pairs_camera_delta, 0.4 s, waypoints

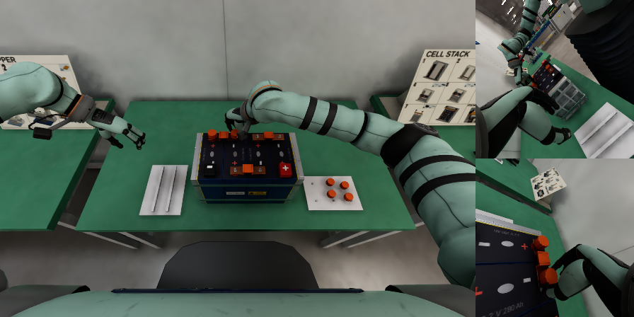R -8 -81 610, 0 54 84, -67 -62 40, 17, tips 13 19 105, 13 61 105, 5 36 62. L -294 -36 524, 0 54 84, -100 1 -1, 38, tips 13 -14 104, 18 -65 105, 3 -65 105. Base. Head 0 54. Camera 704, 0 -54 -84

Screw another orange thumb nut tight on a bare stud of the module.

R: position x=-2 y=+1 z=-1 grip=+1 thumb thumb_x=-1 thumb_y=-1 thumb_z=+0 index index_x=+0 index_y=-1 index_z=+0 middle middle_x=+0 middle_y=+0 middle_z=+0 | L: position x=-1 y=+0 z=+0 grip=+1 thumb thumb_x=+0 thumb_y=+0 thumb_z=+0 index index_x=+0 index_y=+0 index_z=+0 middle middle_x=+0 middle_y=+0 middle_z=+0 | base forward=+0 left=+0 turn_left=+0.0
